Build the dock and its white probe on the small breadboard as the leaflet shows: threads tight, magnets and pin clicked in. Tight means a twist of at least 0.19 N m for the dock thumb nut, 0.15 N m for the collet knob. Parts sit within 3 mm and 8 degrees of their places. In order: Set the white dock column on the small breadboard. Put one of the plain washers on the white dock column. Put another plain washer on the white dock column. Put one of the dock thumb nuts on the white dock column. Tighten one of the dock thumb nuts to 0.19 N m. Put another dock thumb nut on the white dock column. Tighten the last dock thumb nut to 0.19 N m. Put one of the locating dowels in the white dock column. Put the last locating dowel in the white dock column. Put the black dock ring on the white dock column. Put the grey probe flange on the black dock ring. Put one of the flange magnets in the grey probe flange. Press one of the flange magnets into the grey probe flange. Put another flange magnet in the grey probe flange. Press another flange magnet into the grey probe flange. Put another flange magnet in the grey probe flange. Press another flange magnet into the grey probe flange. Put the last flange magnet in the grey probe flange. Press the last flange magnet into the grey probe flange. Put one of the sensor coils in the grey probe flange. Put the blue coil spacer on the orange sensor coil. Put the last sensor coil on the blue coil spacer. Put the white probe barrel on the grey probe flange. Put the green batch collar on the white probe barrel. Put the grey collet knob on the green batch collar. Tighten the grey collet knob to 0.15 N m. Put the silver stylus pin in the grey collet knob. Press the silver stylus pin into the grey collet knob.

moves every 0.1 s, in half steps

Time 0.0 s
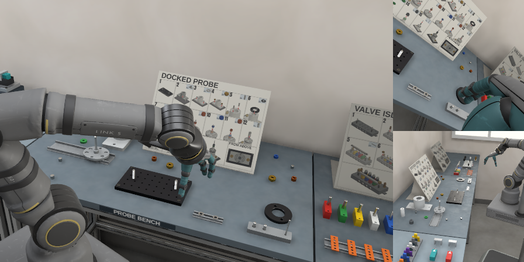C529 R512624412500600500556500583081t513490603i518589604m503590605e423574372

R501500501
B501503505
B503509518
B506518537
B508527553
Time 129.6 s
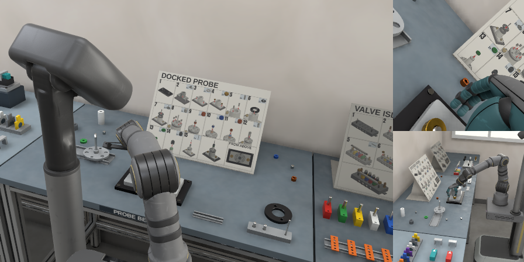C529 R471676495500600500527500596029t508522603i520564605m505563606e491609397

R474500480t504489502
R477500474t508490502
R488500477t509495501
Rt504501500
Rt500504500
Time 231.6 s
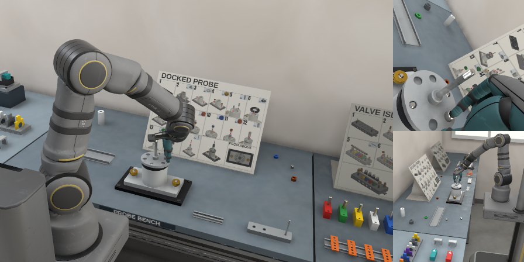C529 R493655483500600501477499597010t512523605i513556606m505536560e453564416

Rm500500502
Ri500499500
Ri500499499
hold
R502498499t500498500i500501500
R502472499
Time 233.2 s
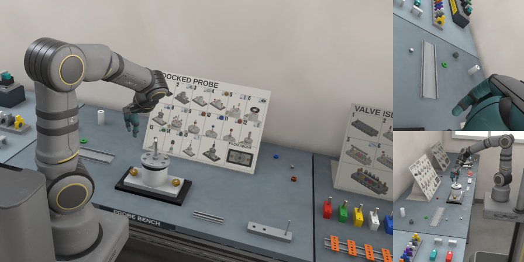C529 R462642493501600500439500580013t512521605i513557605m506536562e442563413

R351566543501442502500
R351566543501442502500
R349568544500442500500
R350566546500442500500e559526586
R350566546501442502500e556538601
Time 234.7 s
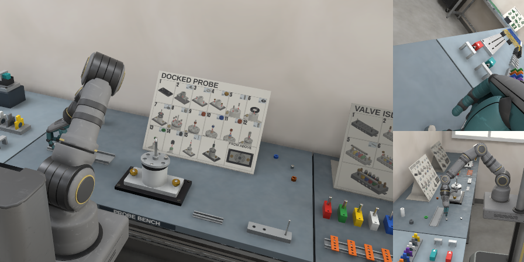C529 R400673512501600500400501509013t512521605i513557605m506536562e454582453

hold
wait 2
R503524496
R503548496499500503500
R502562495
R504558498
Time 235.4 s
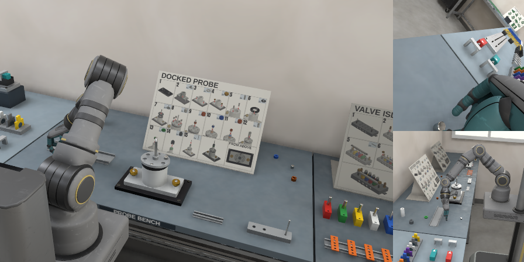C529 R401680511500600500400500509013t512521605i513557605m506536562e455585456

R502538499
R502520499
hold
hold
hold
Rt500505500i500497500
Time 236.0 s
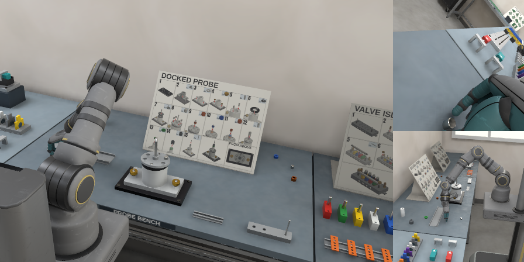C529 R401684511499600500400499509013t512521605i513557605m506536562e456587458

Rt500507500i500495500
Ri500495500
Rt500502500
Rt501506498i501495499
Rt500501500i500498500
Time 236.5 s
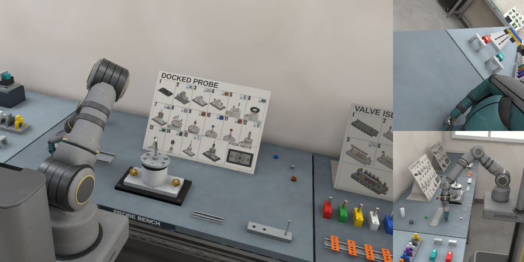C529 R401684511499600500400499509003t512528605i513551605m506536562e456587458

Rt501504499i501497499
Rt501507498i501493498m500500498
Rt501509497i501492497m500500497
hold
Rt500508497i501492497m500500497
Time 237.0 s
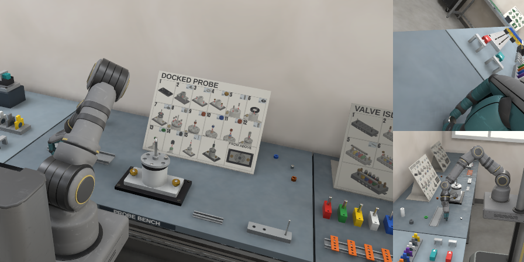C529 R401684511499600500400499509000t513530604i513550605m506537560e456587458

hold
Rm500500497
hold
hold
R504472500m500500497
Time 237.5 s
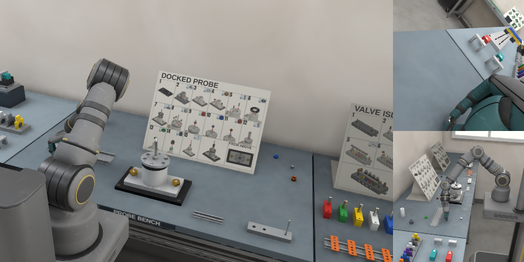C529 R401684511499600500400499509001t513530604i513550605m506537556e456587458

R512446498500504500500
R547424486500516500500
R586420470500532500500
R625424458500544500500m500501499
R645430450500552500500
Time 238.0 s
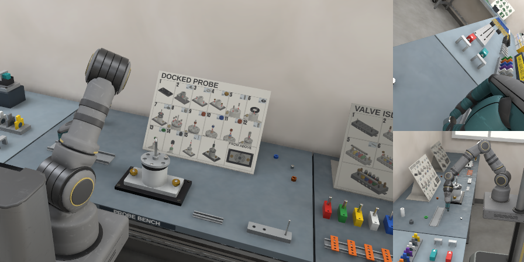C529 R413670507499600500403499525001t513530604i513550605m506537553e458577446

R655436447499556498500
R659440445497558499500
R659440445497558499500
R659440445498558501500
R660438447498558501500
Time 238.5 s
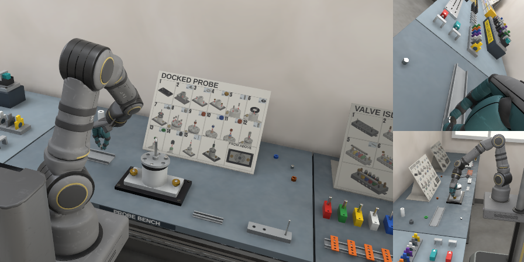C529 R443658496500600500420499560001t513530604i513550605m506538553e453566423

R660440447500558500500
R658442448500556500500
R648452451499554498500
R621476458497544499500
R591500470497532499500
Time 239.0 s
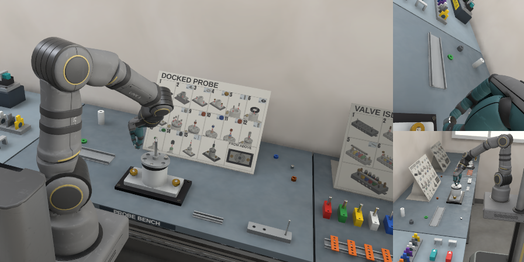C529 R469649487500600501444499583001t513530604i513550605m506538553e444563414

R554512483498520501500
hold
hold
hold
R500500500499500498500
hold
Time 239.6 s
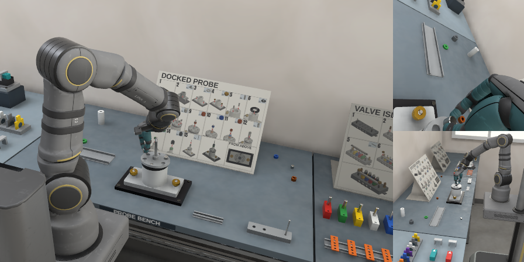C529 R476651485499600500451500587001t513530604i513550605m506538553e446563415

hold
R503510501
R503520501
R503528501
R503528501
